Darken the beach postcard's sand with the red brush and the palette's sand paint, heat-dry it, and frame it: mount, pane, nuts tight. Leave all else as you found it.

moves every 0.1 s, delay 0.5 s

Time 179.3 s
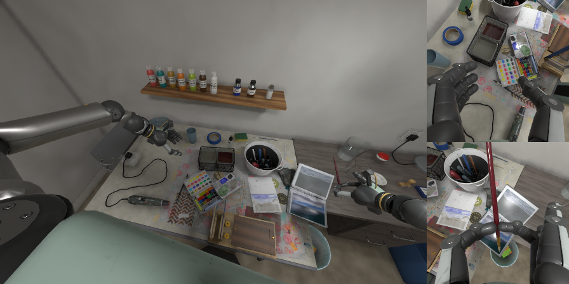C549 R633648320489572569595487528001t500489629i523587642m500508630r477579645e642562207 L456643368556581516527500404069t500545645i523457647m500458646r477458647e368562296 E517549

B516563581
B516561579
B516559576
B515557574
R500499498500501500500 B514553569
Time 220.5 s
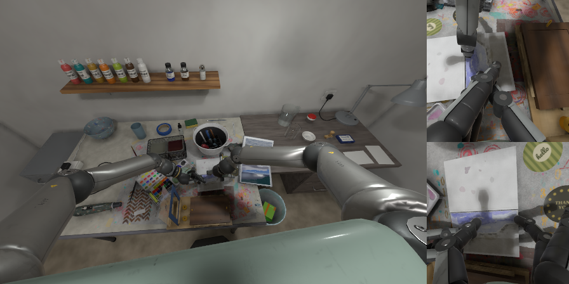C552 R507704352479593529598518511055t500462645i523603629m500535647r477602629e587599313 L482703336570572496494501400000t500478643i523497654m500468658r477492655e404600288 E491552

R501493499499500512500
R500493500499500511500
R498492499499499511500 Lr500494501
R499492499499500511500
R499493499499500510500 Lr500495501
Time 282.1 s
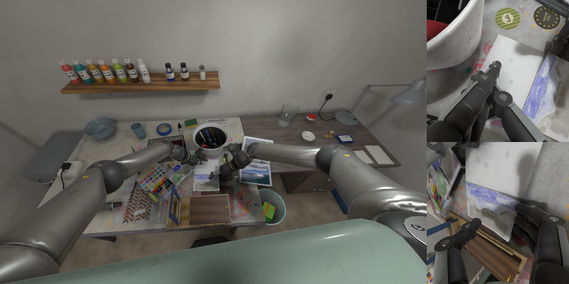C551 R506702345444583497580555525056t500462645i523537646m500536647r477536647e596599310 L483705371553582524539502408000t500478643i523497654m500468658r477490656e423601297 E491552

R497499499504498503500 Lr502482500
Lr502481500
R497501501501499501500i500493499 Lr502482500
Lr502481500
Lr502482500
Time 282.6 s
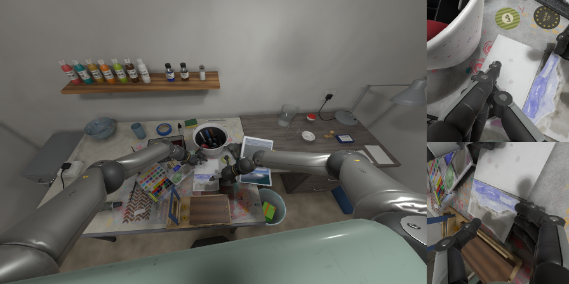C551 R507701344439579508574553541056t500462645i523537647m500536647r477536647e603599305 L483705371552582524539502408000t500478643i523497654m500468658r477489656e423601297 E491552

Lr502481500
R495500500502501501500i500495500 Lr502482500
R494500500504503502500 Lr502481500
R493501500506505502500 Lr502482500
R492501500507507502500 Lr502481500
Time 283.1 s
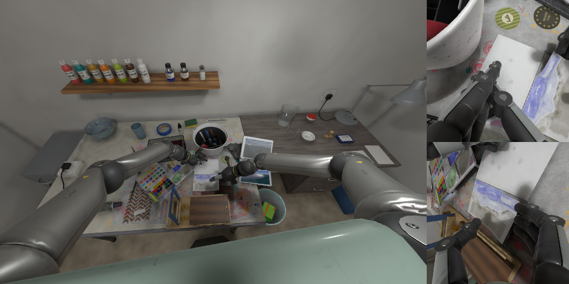C551 R507701343437577510573553543056t500462645i523535646m500536647r477536647e603599305 L483705371552582524539502408000t500478643i523497654m500468658r477489656e423601297 E491552

R492500501505510502500i500496501 Lr502482500
R492500502503512502500 Lr502481500
R491501502501513502500i500498501 Lr502482500
R491501502501513501500m500499500 Lr502481500
R492501502501511501500i500500501 Lr502482500
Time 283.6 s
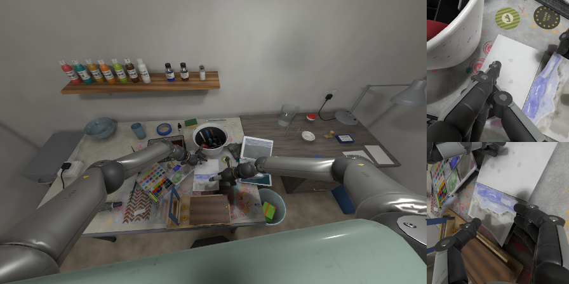C551 R506701344438576519575551542056t500462645i523535646m500536647r477536647e605602301 L483705371552582524539502408000t500478643i523497654m500468658r477489656e423601297 E491552

R493502502500508501500i500501501m500497500 Lr502481500
Lr502483500
R496501500500501501500i500500501m500497500 Lr502481500
Ri500499500 Lr502483500
Ri500499500m500496500 Lr502481500
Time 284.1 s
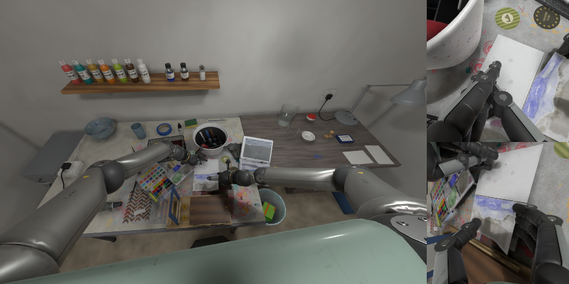C551 R503701345444574537583550526058t500462645i523533646m500538647r477536647e605607297 L483705371552582524539502408000t500478643i523497654m500468658r477489656e423601297 E491552

R497502500499500501500 Lr502482500
R497501502499505501500i500499500 Lr502481500
R497501503498511501500m500496500 Lr502482500
R498501504497518501500m500496500 Lr502481500
R500501505496522501500i500501499 Lr502482500
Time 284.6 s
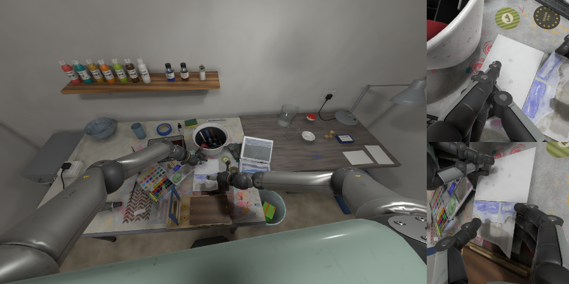C551 R503701345446573541584550521058t500462645i523536647m500538647r477536647e605608296 L483705371552582524539502408000t500478643i523497654m500468658r477489656e423601297 E491552

R500501506494519502500e493512492 Lr502481500
R501501506491514503500i500501500 Lr502482500
R501502507488507505500 Lr502481500
R502502509486501507500m500499500 Lr502483500
R501502509486497507500m500499500 Lr502481500
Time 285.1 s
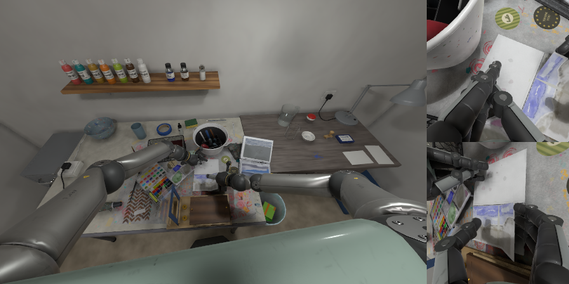C551 R503701346454574549586552502055t500462645i523535647m500535646r477536647e602611294 L483705371553582524539502408000t500478643i523497654m500468658r477489656e423601297 E491552

R498502508488494505500 Lr502483500
R496502505492489503500 Lr502481500
R495501503495485502500 Lr502483500
R495500503497483501500m500501500 Lr502481500
R495500503497484501500 Lr502482500
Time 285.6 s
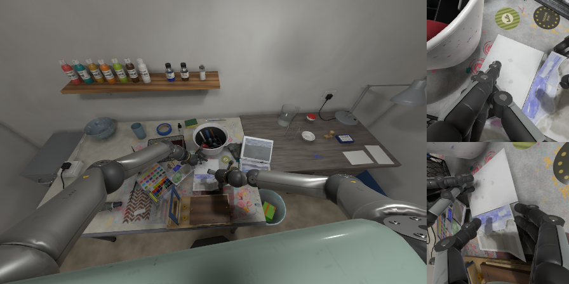C551 R504701350455580540580556477056t500462645i523536647m500535646r477536647e601611295 L483705371553582524539502408000t500478643i523497654m500468658r477489656e423601297 E491552

R495500502497486501500 Lr502481500
R496500502498490501500 Lr502483500
R498500501499494500500 Lr502481500
Rm500501500 Lr502482500
R500500501500500500500 Lr502481500
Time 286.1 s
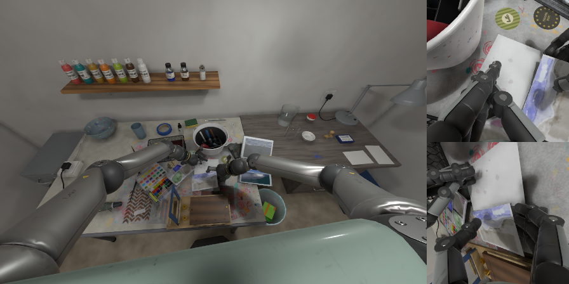C551 R501702351445581519581558490055t500462645i523536647m500535646r477536647e597608302 L483705371553582524539502408000t500478643i523497654m500468658r477489656e423601297 E491552

Lr502483500
R500500500t500502500i500498500r500498500 L499510496r502481500
R502501500t500505500i500495500r500495500 L497504496r502483500
R504503500500499501500t500507500i500495500 L496498496r502481500
R505503500t500505500i500495500r500495500 L494489497r502484499
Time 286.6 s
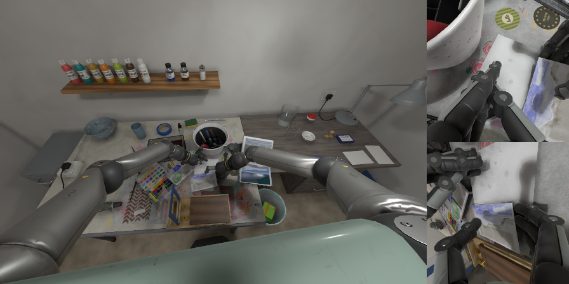C551 R500702352442581510581558499056t500462645i523536647m500536646r477536647e594606305 L483705371553582524539502408000t500478643i523497654m500468658r477489656e423601297 E491552

R505502498501499501500t500505500i500495500r500495500 L494480495r502486499e481488501
Rt500505500i500494500r500495500 L494480489500501500500r501506499e479488500
Rt500502500i500499500m500499500r500499500 L493487483500502500500r500515499
Rt500507498i500497499m500495500r500497499 L492494478499503500500r500518499
Rt500511497i500495498m500492499r500495499 L492497475499504501500
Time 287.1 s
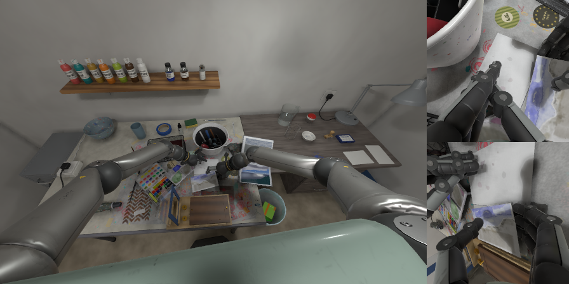C552 R502703351441580509581559499051t500467645i523532647m500536646r477532647e595606303 L482703369553582522539500408000t500478643i523497654m500468658r477477658e419600295 E491552

Rt500501500i500498500m500498500r500498500 L492499473499505501500
Rm500497500 L492500473499504501500
Rm500496501 L492500474500504501500
L493500476500504501500
L496504484
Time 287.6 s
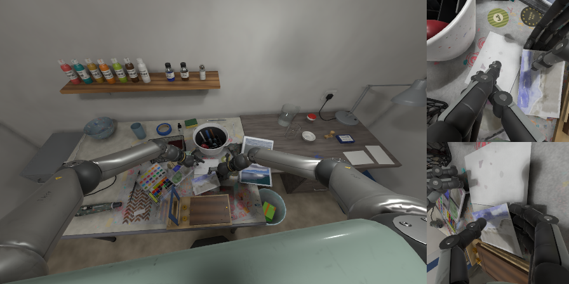C552 R502703350441580510580560500039t500475644i523526646m500532646r477526646e596606302 L479697360553583520535500406000t500478643i523497654m500468658r477489656e407596292 E491552

L500508492
L502510497500501500500
L503511498
L502509499
L502506499
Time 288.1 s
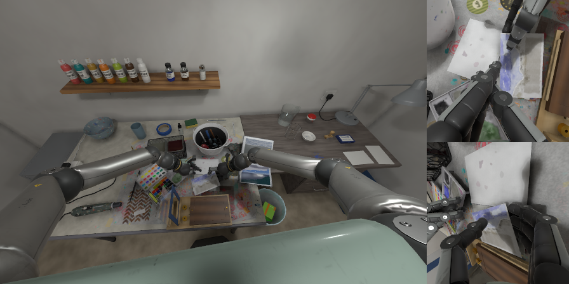C552 R502703351441580510580560500036t500473645i523526647m500527647r477526646e596607303 L475698348552584516529500404000t500478643i523497654m500468658r477491656e399596287 E491552

L501503500e505499504
R500500499500499500500m500499500
R498500499501497500500
R495499500501494500500t500501500i500499500r500499500
R494499500502492500500t500503500i500498500m500498500 Lr500500499
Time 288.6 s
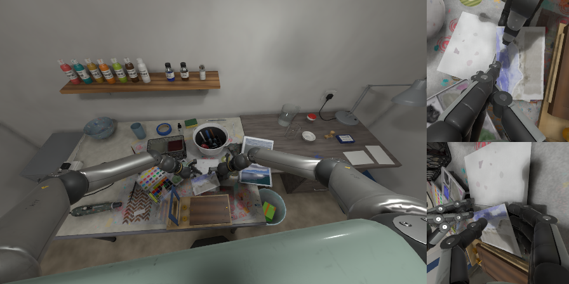C552 R502703350441580510580560500036t500473645i523526647m500526647r477526646e596607302 L476703348552584516528500404000t500478643i523497654m500468658r477491656e401599286 E491552

R493499501502491500500t500501500i500499500m500499500
R494499502503491501500t500502500i500498500m500498500r500499500 Lr500498500
R495497505503492502500t500501500i500499500m500499500 Lr500499500
R498499505502494501500 Lr500498501
R498499504501496501500
